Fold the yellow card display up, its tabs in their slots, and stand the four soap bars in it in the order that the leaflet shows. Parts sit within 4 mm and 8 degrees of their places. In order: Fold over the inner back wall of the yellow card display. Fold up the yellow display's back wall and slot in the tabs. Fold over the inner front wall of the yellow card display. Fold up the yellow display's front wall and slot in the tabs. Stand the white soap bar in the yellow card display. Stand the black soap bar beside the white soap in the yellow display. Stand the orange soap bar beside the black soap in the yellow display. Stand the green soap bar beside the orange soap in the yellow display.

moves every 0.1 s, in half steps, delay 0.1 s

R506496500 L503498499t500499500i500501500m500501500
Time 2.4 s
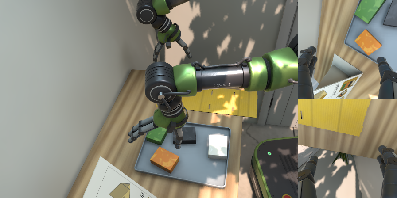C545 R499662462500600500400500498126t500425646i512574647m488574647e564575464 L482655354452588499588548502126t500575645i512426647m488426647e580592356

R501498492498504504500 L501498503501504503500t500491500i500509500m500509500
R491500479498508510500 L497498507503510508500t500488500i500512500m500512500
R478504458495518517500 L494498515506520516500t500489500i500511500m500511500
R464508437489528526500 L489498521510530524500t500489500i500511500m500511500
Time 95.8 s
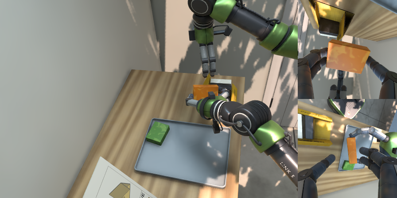C545 R527637407502590457504457410052t500465645i512534647m488534647e601610383 L526652395495546589400499495076t500546645i512454647m488451647e590646274

L509496504
L504496500503500499500
hold
hold
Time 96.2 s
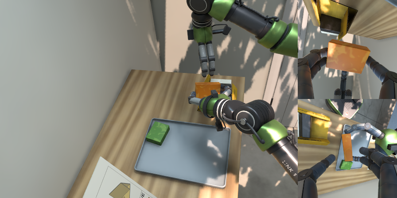C545 R527636407502590456505456410052t500465645i512534647m488534647e600609383 L527652396495544589400500494076t500546645i512454647m488451647e590646274

R507508494496502505500
R510522487493506512500
R513540479490508518500
R512552472491510522500t500504500i500496500m500496500
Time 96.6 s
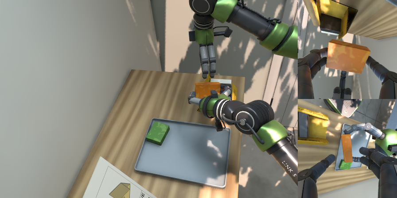C545 R527639405497589454505454411052t500465645i512534647m488534647e604613382 L527652396495544590400500494076t500546645i512454647m488451647e590646273

R509550473t500512500i500488500m500488500
R506540476495504511500t500512500i500488500m500488500
R502524486t500512500i500488500m500488500
R499512491t500512500i500488500m500488500
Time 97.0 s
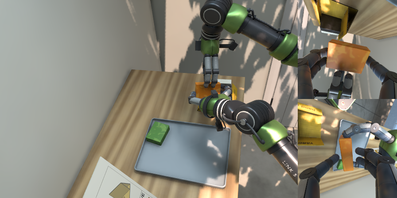C545 R528646402489587451506452413031t500475646i512524647m488524647e608619380 L527652396495544590400500494076t500546645i512454647m488451647e590646273

Rt500503499i500497499m500498499
R502502496t500507497i500495498m500495498 Lt500484499i500513499m500515499
R504502495t500514494i500490496m500491496 Lt500495500i500504500m500505500
Rt500518492i500487495m500488495 Lt500501500i500499500m500499500
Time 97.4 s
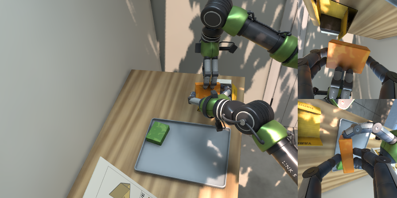C545 R528647401488586451506452413021t500480645i512519646m488519646e609620379 L527652396495544590400500494076t500546645i512454647m488451647e590646273

Rm500488496 Lt500502500i500498500m500498500
Rt500517493i500486495m500487496 Lt500503500i500497500m500497500
Lt500504500i500496500m500496500
L503500499t500512500i500488500m500489500
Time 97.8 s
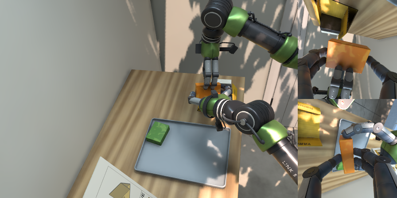C545 R528647401488586451506452413019t500482644i512518646m488519646e609620379 L527652396495544590400500495082t500549645i512451647m488448646e590646273

Li500490500m500491500
Lm500496500
Lt500503500i500498500
hold
R502498501502502501500 L502496494
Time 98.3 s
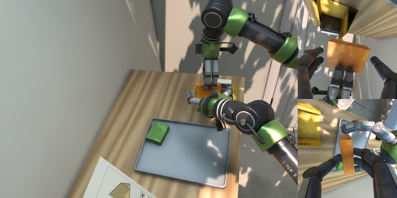C545 R528647401488586451506452413019t500482644i512518646m488519646e609620379 L527652396495544590400500494102t500560645i512441647m488440647e590646273

R503500503504502500500 L502494486
R504502510515506495500 L498486469498498499500
R507504518525510493500 L492480453496496498500t500496500i500503500m500504500
R515506526534512491500 L463480448492490494500t500496500i500502500m500503500
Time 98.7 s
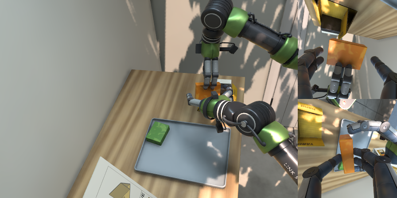C545 R528648402488589455504455411019t500482644i512518646m488519646e609620379 L526651393495545589400500494102t500560645i512441647m488440647e591646272

R522508531540514488500 L430488449487482490500t500489501i500507501m500508501
R530508532542516487500 L401498456481472488500t500497500i500501500m500502500
R534508532545518486500 L384506462476466485500t500491501i500507501m500507501
R540510530545518486500 L379510469473464482500t500504500i500500499m500499500
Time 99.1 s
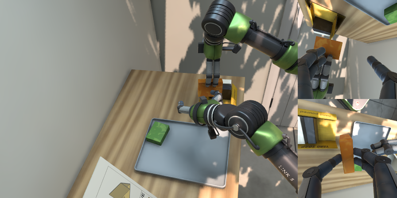C545 R531649407491597476494476403019t500482644i512518646m488519646e610622375 L515650385488552585402505483090t500553646i512445647m488446647e590646274

R540510528545518486500 L381512469471462481500t500504500
R538510523545518486500 L386514472471462481500
R536512517545516486500 L393516475471462481500
R530514512545516486500 L403516477473460482500
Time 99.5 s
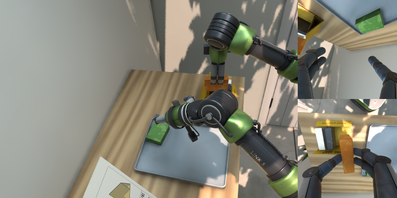C545 R537652413498600502483501402019t500482644i512518646m488519646e613626371 L495653380478566572408510462093t500556646i512445646m488446647e580645286

R523516507542514487500 L412518478473460482500
R514512504532512490500 L422520480470460483500
R508510501522508494500 L429522483471462481500
R506504500 L438522487471462481500
